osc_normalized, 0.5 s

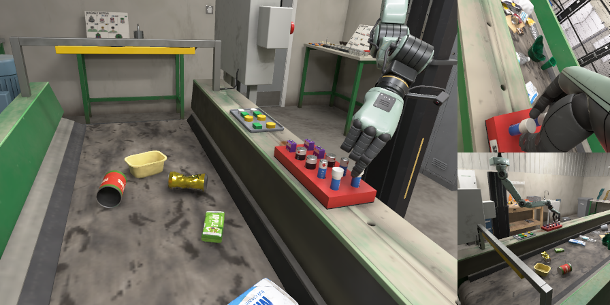R 521 529 279, 19 -16 -97, 74 67 3, 15, tips 20 32 149, 20 80 150, 8 53 90, -13 48 80. Base. Camera 997 1055 590, -29 -86 -41, -95 30 5

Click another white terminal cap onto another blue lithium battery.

[0.000, 0.000, 0.000, 0.000, 0.000, 0.000, 1.00, 0.001, 0.023, 0.000, 0.007, -0.034, 0.001, 0.000, 0.000, 0.000, 0.000, 0.000, 0.000, 0.000, 0.000, 0.000]
